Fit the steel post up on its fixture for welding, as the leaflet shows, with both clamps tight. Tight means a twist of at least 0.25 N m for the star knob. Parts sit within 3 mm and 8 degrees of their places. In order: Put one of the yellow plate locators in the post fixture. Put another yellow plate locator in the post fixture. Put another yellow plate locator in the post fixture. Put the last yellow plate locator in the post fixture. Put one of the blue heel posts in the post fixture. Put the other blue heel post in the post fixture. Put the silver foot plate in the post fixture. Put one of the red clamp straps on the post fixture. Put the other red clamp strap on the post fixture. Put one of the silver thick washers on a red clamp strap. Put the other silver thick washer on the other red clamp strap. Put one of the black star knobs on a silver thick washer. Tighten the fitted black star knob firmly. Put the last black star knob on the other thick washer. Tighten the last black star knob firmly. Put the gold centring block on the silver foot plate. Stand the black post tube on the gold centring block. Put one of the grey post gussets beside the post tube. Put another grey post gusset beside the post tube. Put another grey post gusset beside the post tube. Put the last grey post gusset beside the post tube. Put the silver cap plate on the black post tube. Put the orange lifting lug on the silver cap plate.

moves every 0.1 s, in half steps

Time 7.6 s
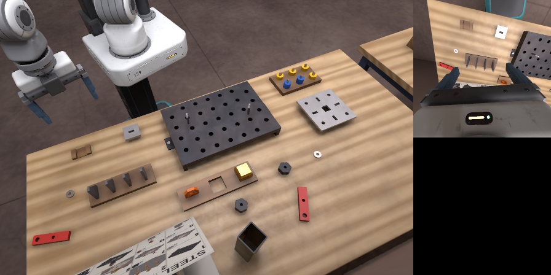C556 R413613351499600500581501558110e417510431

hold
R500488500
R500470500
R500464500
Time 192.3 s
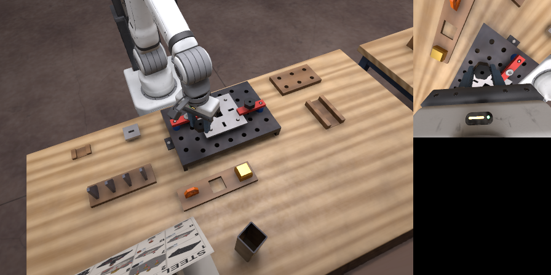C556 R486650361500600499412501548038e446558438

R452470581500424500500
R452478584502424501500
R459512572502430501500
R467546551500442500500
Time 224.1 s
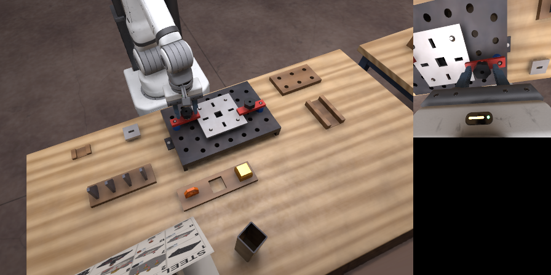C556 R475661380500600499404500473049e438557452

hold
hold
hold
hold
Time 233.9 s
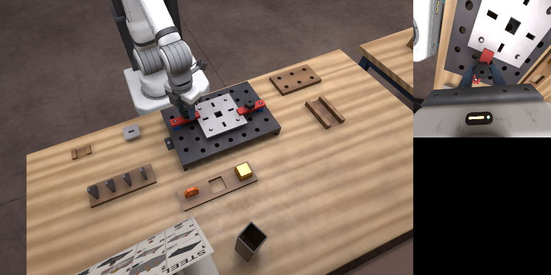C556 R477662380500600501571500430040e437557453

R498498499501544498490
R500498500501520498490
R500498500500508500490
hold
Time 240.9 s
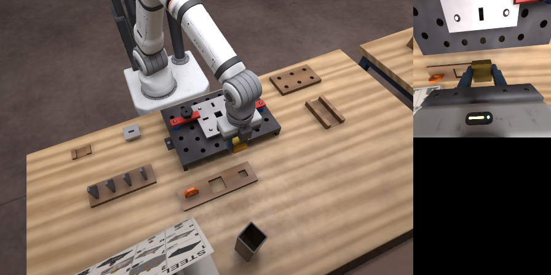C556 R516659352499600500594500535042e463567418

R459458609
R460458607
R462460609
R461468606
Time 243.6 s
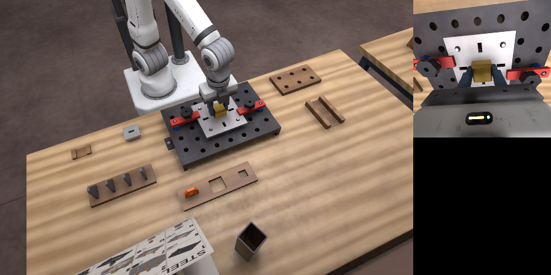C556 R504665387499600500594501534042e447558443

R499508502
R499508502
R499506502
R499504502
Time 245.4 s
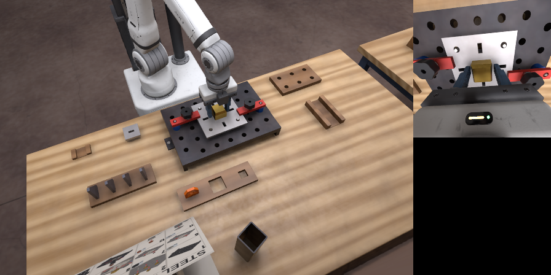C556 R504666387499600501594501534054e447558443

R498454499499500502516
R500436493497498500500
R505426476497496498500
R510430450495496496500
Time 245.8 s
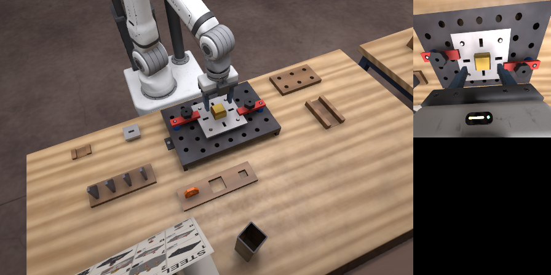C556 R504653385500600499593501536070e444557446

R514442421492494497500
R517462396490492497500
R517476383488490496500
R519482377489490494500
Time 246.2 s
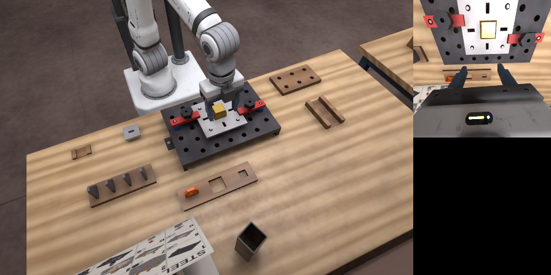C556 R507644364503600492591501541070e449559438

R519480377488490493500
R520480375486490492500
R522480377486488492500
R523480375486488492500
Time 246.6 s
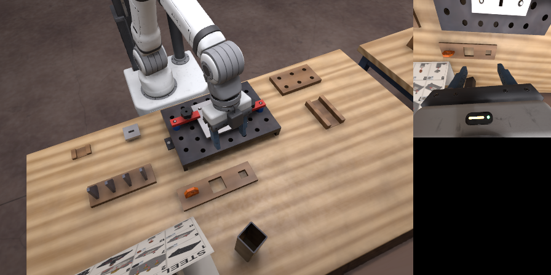C556 R511639338509598484588500548070e456563423

R523480378486490492500
R522482379486490492500
R522484379486490492500
R522484379489490492500
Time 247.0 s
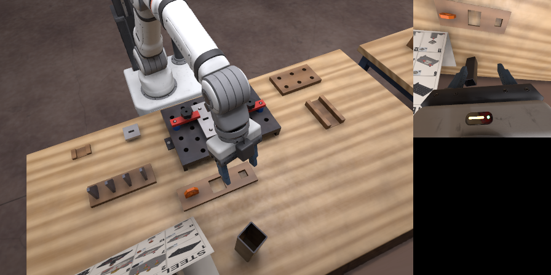C556 R515635312515596477584500555070e462572406

R521482378489490492500
R520486375489490492500
R520504385490492493500
R518540416492494494500
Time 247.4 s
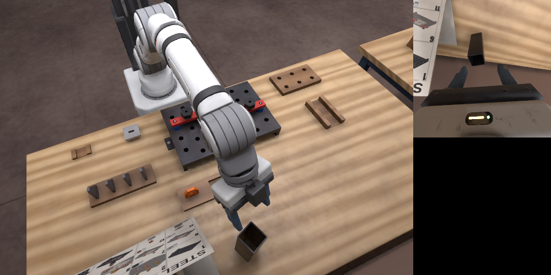C556 R519633286522593472580500561070e467589386

R511560451494494495500
R504550481
R499532494497500498500
R500516500
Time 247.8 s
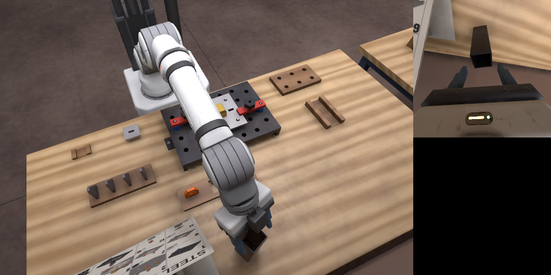C556 R520644279525592470578500563070e468593382

R499506502
R500504500
R500502500
hold
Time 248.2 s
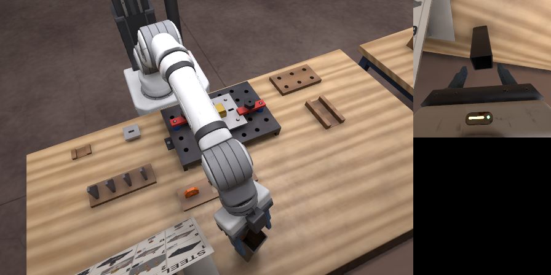C556 R520645279525592469578500562070e468593382

hold
hold
R496516505500494500500
R494536508501490498500
R495548506501490498500
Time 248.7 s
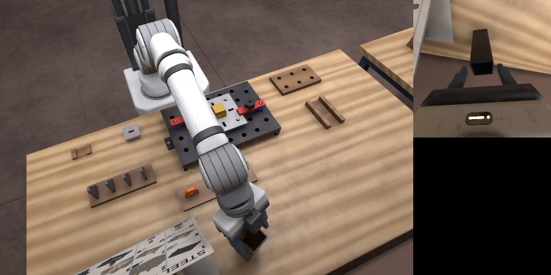C556 R520650280527592471575499566070e467592382

R499550504500492500500
R502540501
R502526501500498500500
R502512501
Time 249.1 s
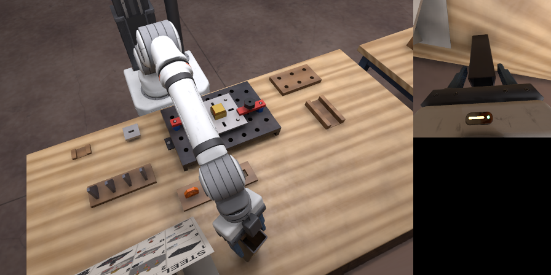C556 R520657281528592472573499568070e467593382

hold
hold
R500500500500500500460
R500500500500500500460
R499500502500500500460
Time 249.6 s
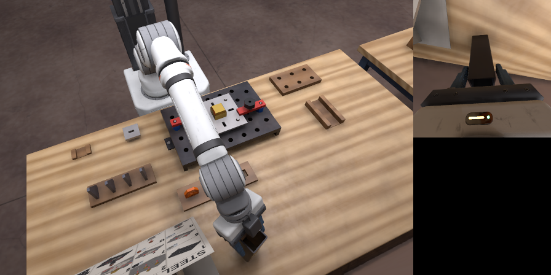C556 R520658281528592472573499568058e467593382

R499498502500500500460
R500498500500500500460
R500498500500500500490
R500498500500500500490
R500498500500500500490
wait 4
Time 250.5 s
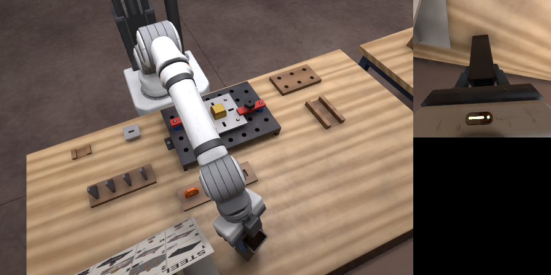C556 R520658281528592472573499568050e467593382

R499478502500502500500
R498458503
R499436512498502499500
R495430526498504499500
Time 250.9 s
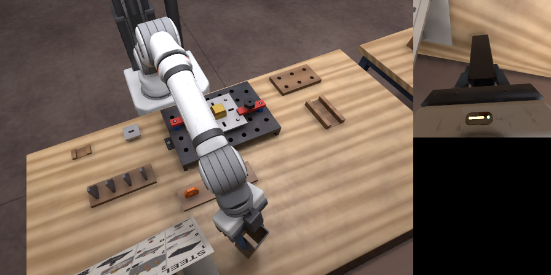C556 R520649282527592471574499567050e466591383

R492436551498506499500
R487444575500508500500
R487454592500508500500
R486460599500510500500
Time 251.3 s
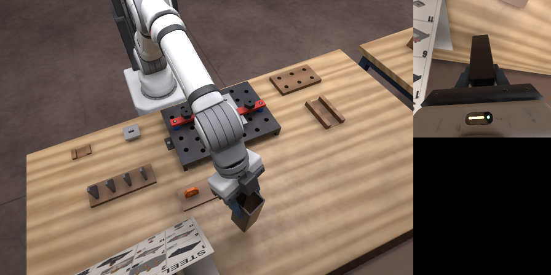C556 R518639298525592469578499563050e463578397

R485466604500510500500
R484466605500510500500
R484470605500510500500
R481468606501512498500
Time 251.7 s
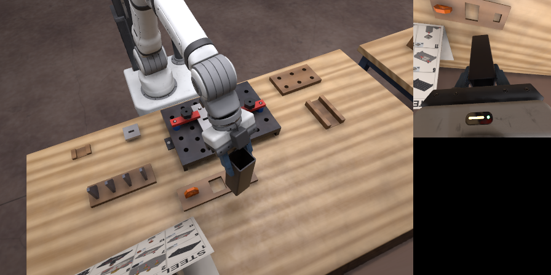C556 R515633321523592467583500556050e456565417

R480468605501512498500
R480466605500510500500
R481468603500510500500
R483470604500512500500
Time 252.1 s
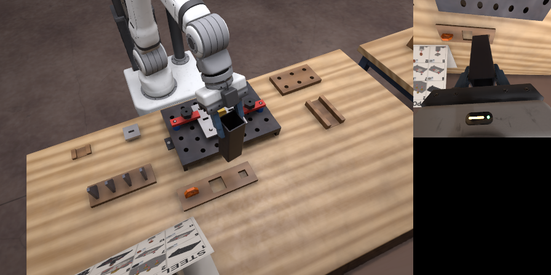C556 R511627343520592465587499549050e447559437

R481470603500512500500
R480468605502510501500
R481468603502510501500
R485468601500510500500
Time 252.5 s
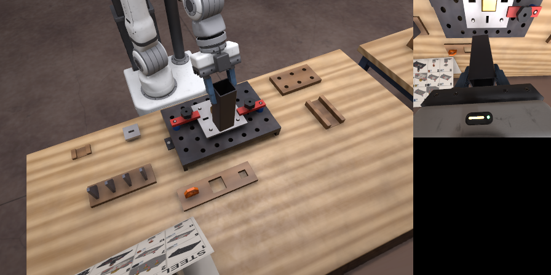C556 R507622365516592464591500541050e436557454

R485472601500510500500
R485482598501508498500
R488514583501508498500
R493544560500506500500
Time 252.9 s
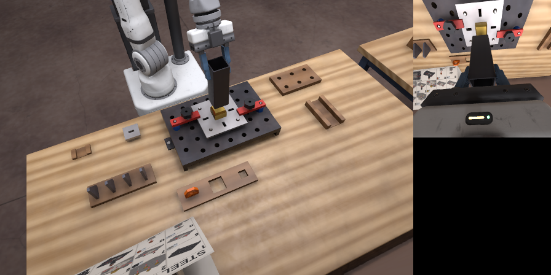C556 R504622384515592463593499535050e424558465

R499548532500504500500
R500532510
R500516500
R501506498
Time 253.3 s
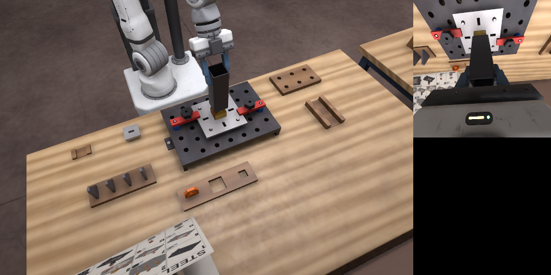C556 R504629386515592463594499534050e422559465

R499502502
hold
R499498502
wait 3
R497498500497500500500
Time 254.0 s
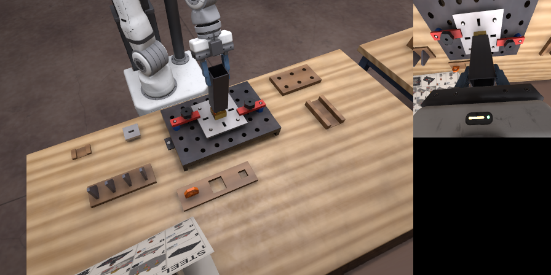C556 R504630386514592463594499534050e422559465

R497500500496500499500
R497502500497500498500
R499504502
R499506502
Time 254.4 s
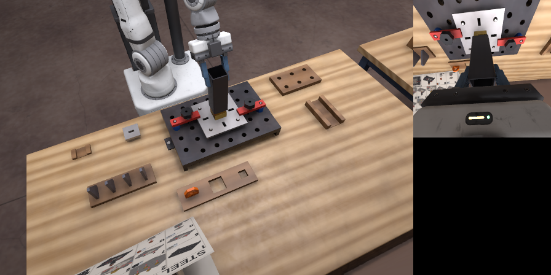C556 R504631386515591461594499534050e422559465

R500506500
R500506500
R500508500
R499506502
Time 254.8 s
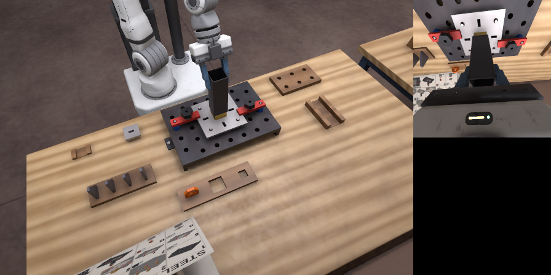C556 R504634386515591461594499534050e422559465

R499506502
R499506502
R499506502
R499506502
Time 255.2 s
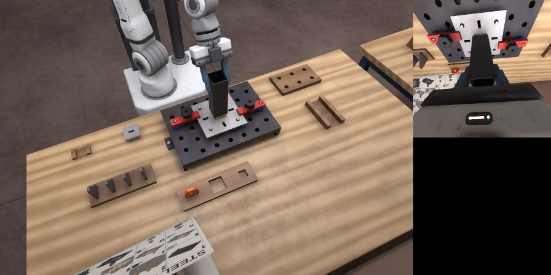C556 R504636386515591461594499534050e423559465

R499506502
R500508500
R500508500
R500506500
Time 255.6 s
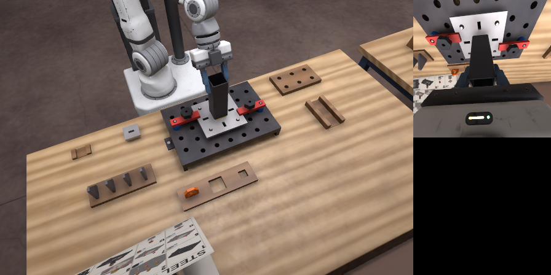C556 R504639386515591461594499534050e423558464

R499506502
R499506502
R499508502
R499504502
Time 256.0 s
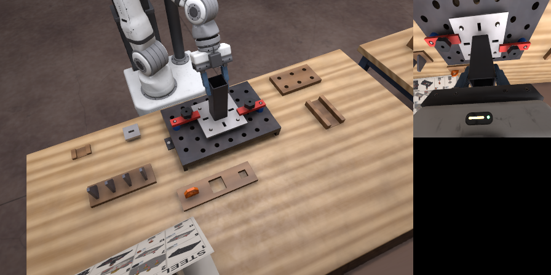C556 R504640386515591461594499534050e424558464

hold
hold
R500496500500500500500
hold
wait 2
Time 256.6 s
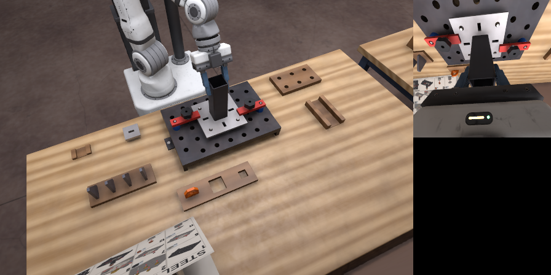C556 R504640386515591461594499534050e424558464

R500500500500500500514
R500500500500500500511
hold
hold
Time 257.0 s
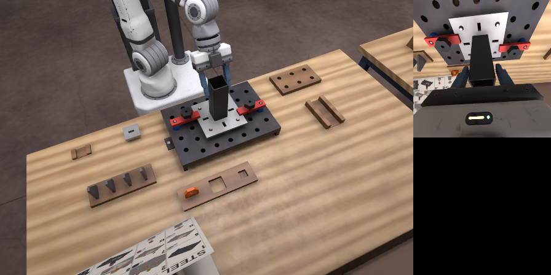C556 R504640386515591461594499534061e424558464

R500492500
R498472499
R497444498
R495412494
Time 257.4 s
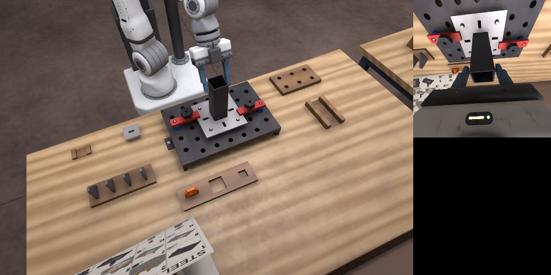C556 R504634386515591461594499534061e422559465

R482398484
R455412467
R428444449500500500465
R412484437
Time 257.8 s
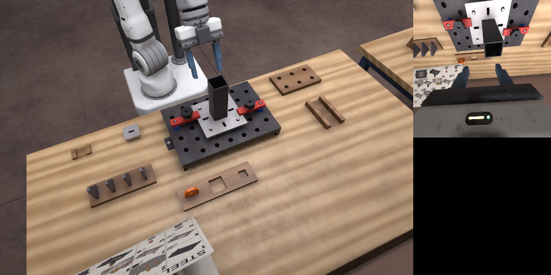C556 R495616380516591461594499535061e421560471

R403516433
R402532430
R401538429
R401540429
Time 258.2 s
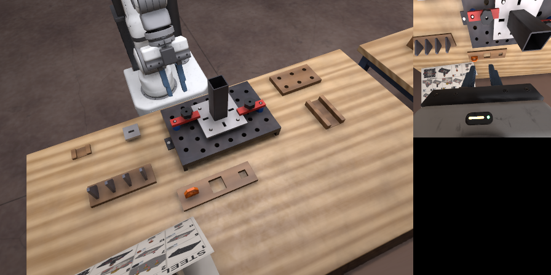C556 R474621365516591462594498535026e429559473

R402540430
R406540433
R404540434
R400540433
